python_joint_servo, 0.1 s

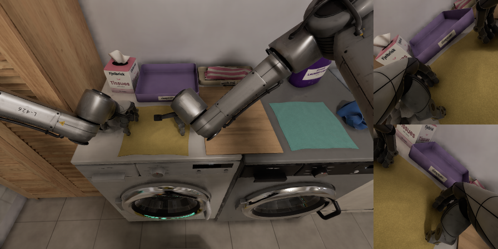R joints 100 30 -121 116 38 -59 127, 593 23 22, 0 0 -100, 100 10 0, 55, tips 13 15 134, 25 86 136, 6 87 135, -12 87 131. L joints 89 65 -122 125 20 -49 111, 592 215 22, 0 0 -100, -100 9 0, 55, tips 13 -16 134, 25 -86 135, 6 -87 135, -11 -87 131. Torso joints 708. Base. Head 0 49. Camera 134 2 554, 66 0 -76, 0 -100 0
right.servo_j([1.751, 0.527, -2.105, 2.020, 0.655, -1.026, 2.222])
right.gripper.move(0.055)
right.move_thumb(0.013, 0.015, 0.134)
right.move_index(0.025, 0.086, 0.136)
right.move_middle(0.006, 0.087, 0.135)
right.move_ring(-0.012, 0.087, 0.131)
left.servo_j([1.546, 1.139, -2.133, 2.186, 0.355, -0.858, 1.934])
left.gripper.move(0.055)
left.move_thumb(0.013, -0.016, 0.134)
left.move_index(0.025, -0.086, 0.135)
left.move_middle(0.006, -0.087, 0.135)
left.move_ring(-0.011, -0.087, 0.131)
torso.move(0.708)
base.move(0.000, 0.000, 0.000)
head.move(0.000, 0.851)

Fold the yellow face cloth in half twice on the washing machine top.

right.servo_j([1.742, 0.524, -2.107, 2.018, 0.647, -1.029, 2.225])
left.servo_j([1.538, 1.135, -2.131, 2.181, 0.349, -0.858, 1.936])
left.move_thumb(0.013, -0.015, 0.134)
left.move_middle(0.006, -0.086, 0.135)
left.move_ring(-0.011, -0.088, 0.131)
